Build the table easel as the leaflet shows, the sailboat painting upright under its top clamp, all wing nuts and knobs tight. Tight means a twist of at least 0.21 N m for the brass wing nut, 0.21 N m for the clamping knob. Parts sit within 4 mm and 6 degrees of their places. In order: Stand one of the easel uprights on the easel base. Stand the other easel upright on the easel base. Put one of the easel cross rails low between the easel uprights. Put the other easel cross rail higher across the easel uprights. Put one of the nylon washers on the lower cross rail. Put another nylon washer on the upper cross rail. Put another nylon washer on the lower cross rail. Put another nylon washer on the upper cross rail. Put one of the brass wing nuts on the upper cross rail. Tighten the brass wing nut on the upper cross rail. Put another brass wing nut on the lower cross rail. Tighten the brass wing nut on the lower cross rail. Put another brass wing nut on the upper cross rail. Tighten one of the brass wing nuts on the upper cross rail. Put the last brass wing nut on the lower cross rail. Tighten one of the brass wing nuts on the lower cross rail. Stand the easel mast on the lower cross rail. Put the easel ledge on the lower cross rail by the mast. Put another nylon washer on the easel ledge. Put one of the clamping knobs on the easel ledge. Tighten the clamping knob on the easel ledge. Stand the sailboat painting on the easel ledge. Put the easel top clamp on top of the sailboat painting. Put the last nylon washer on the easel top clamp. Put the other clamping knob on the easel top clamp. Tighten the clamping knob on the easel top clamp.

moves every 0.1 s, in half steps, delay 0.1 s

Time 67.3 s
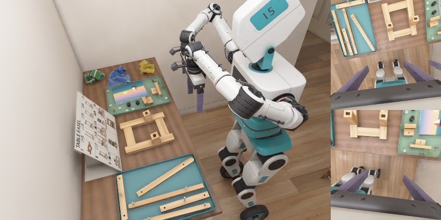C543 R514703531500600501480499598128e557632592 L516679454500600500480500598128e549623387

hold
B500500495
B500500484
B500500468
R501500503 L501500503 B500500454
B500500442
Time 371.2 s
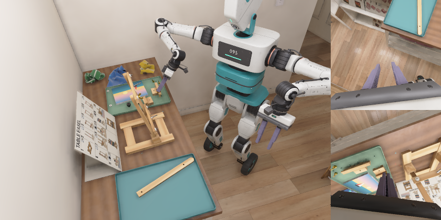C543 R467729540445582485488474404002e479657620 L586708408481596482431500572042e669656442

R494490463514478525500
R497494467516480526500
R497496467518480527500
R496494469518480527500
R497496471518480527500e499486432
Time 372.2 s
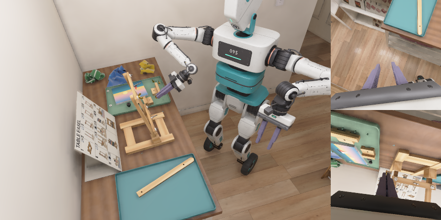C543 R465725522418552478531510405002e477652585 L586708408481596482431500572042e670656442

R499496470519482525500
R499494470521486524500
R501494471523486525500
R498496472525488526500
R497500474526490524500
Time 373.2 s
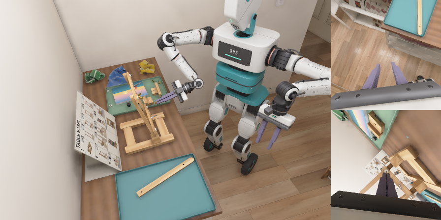C543 R464724508407524472537561430002e486653557 L586708408481596482431500572042e669656442

R475506492518496505500
R476504495516496504500
R478504495513496505500e497500505
R484504496512498504500e494506508
R490504497508498502500
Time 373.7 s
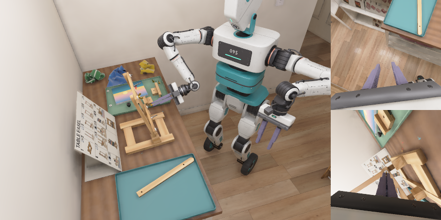C543 R458725506407523472535573442002e487652557 L586708408481596482431500572042e670656442

R495502497e495506506
hold
hold
hold
hold
hold
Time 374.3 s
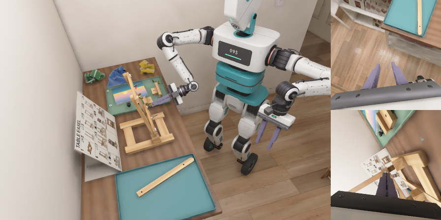C543 R457726506407523472535575444002e486653558 L586708408481596482431500572042e670656442

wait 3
Re496506504
hold
R497500501e492512512
R496502500e490516515
R496502500e490516515
R496500498
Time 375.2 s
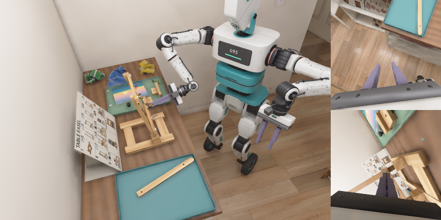C543 R457726506407523472536575444002e484656560 L586708408481596482431500572042e670656442

R496500500e492512512
R496502500e491516513
R494502499e494516512
Re495514511
R496500498e495512511
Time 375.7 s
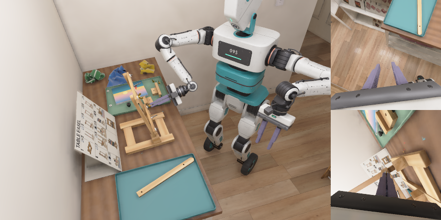C543 R456726505407523472535575444002e482659563 L586708408481596482431500572042e670656442

R496500498e495512509
hold
hold
hold
hold
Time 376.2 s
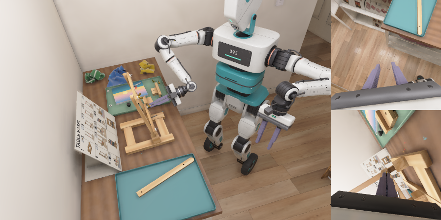C543 R455727505407523472536575444002e481661565 L586708408481596482431500572042e669657442

hold
R501498498
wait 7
R501498498461510489500
R501498498420518480500
R500498500405522475500
R497498501405522475500
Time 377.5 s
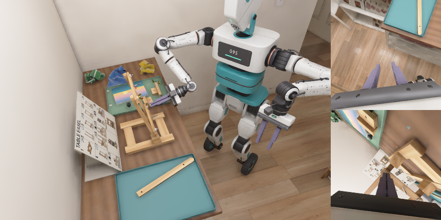C543 R455726505407523472536544418002e479666568 L586708408481596482431500572042e669657442

R497498501405522475500
R497498501405524475500
R497498501405524475500e497544528
R499500502405522475500
R499500502405522475500
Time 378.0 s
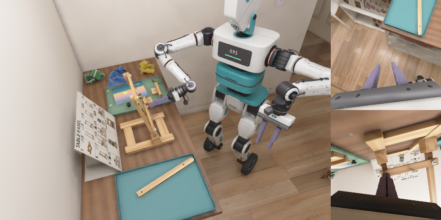C543 R455726506407523472516455412002e477679578 L586708408481596482431500572042e670657442

R500500500405522475500
R500500500405522475500e508540520
R499500502405522475500
R500500500405522475500
R500500500405524475500
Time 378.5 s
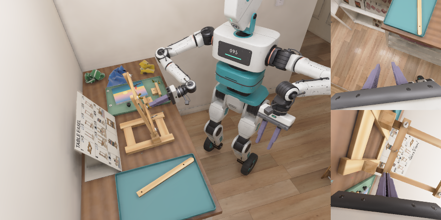C543 R455727506407522472483403481002e478691585 L586708408481596482431500572042e670656442

R500500500405524475500e512538515
R500500500405522475500
R500500500405522475500
R500500500405522475500e516538513
R500500500405522475500
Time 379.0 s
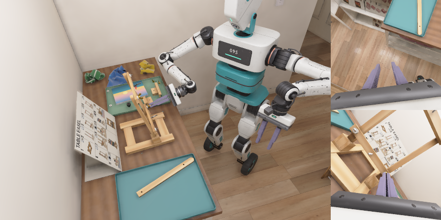C543 R455727506406521473466433566002e482703590 L586708408481596482431500572042e670656442

R501500498405522475500
R501500498405522475500e522538509
R501500498405522475500
R500502500405522475500
R500502500412520475500e524532510
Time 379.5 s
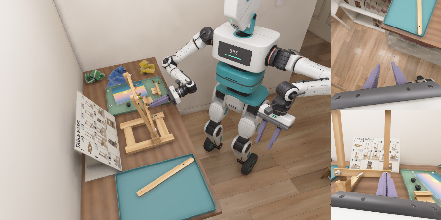C543 R455727505406522474478519596002e488713592 L586708408481596482431500572042e670656442

R498502499445512485500
hold
hold
hold
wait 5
R498500499469508491500
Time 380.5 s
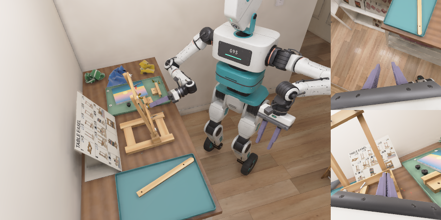C543 R455728505406522473488551585002e491718594 L586708408481596482431500572042e670656442

R498500499433516482500
R496500498421518478500e525528504
R496498498421518478500
R497498496421518478500e545544500
R499498497427516481500e568560499
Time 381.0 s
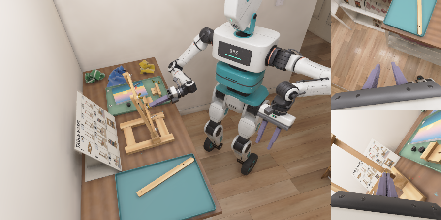C543 R455727505407524473511591540002e497724595 L586708408481596482431500572042e670656442

R499498497454510490500
R499498497484504496500
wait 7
R499498497500500500540
hold
hold
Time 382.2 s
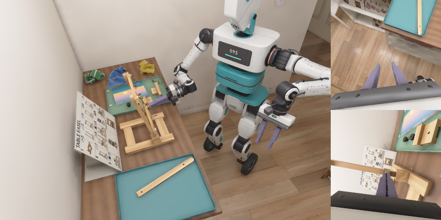C543 R455727505407524473521597512002e506733595 L586708408481596482431500572042e670656442

hold
hold
hold
hold
hold
R502500501504498502500
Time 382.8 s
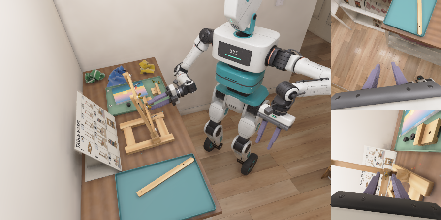C543 R454727504407524473521597512042e506732594 L586708408481596482431500572042e670656442

R502500501537490512500
R500500500575482520500
R499500502595478525500
R499500502598478527500e457460501
R500500500596478526500
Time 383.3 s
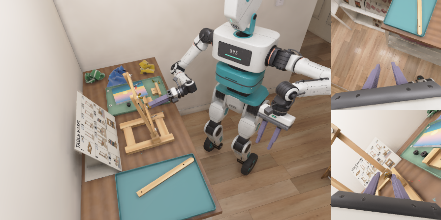C543 R455727505406523473500577563042e501728595 L586708408481596482431500572042e670656442

R500500500597478525500
R500502500599476526500e464460495
R498500499598476527500
R497500501596478526500
R500502500597478525500e470460489
